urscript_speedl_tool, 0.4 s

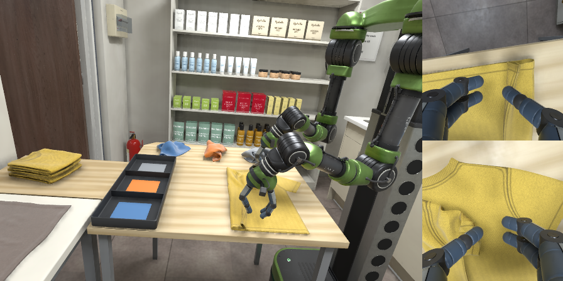R 280 453 983, 0 100 0, 99 0 -16, 24, tips 0 -21 145, 12 20 147, -12 20 147. L 180 468 671, 0 100 1, -97 0 23, 24, tips 0 21 145, 12 -20 147, -12 -20 147. Base. Camera 534, 3 34 94, 100 -8 0

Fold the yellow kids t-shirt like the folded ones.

speedl(in_tool([0.009, 0.059, 0.004, 0.00, 0.00, -0.22]), a=5) # right
rq_move(204) # right
set_thumb([0.000, -0.003, 0.000]) # right
set_index([0.000, 0.000, 0.000]) # right
set_middle([0.000, 0.003, 0.000]) # right
speedl(in_tool([-0.015, -0.076, 0.001, 0.00, 0.00, -0.04]), a=5) # left
rq_move(203) # left
set_thumb([0.000, 0.003, 0.000]) # left
set_index([0.000, 0.000, 0.000]) # left
set_middle([0.000, 0.000, 0.000]) # left
set_base([0.000, 0.000, 0.000])
